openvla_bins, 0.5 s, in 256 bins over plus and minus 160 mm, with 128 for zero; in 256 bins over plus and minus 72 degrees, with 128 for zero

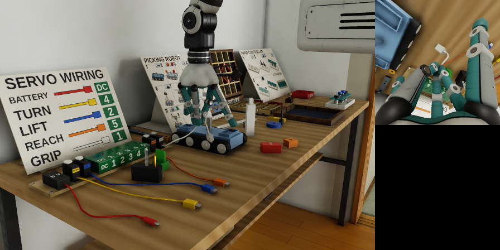R 29 -17 909, 0 97 26, -79 16 -60, 0, tips 0 -9 150, 98 -32 141, 5 3 150, -6 5 151, -89 -29 145. Base. Camera 342, 0 -97 -26

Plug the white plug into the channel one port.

142 161 121 128 141 132 0 128 128 128 128 128 128 128 128 128 128 128 128 128 128 128 128 128 128
